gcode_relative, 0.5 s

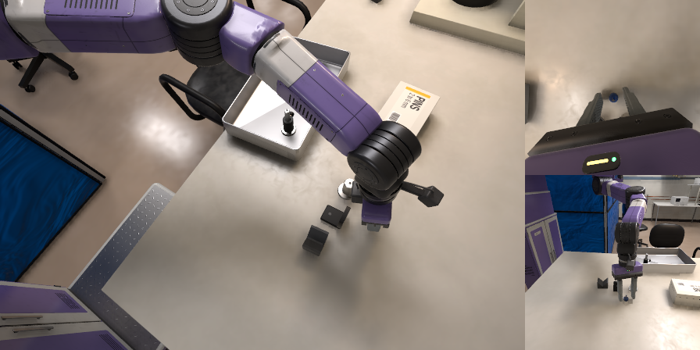R 510 -681 25, 6 -16 -99, -94 -34 0, 45. Camera 260 -643 663, 29 32 -90, 54 -83 -12

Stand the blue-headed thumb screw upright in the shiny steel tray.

G91 G1 X-1.3 Y-0.3 Z-7.9 A0.0 B0.0 C0.0 S4.6
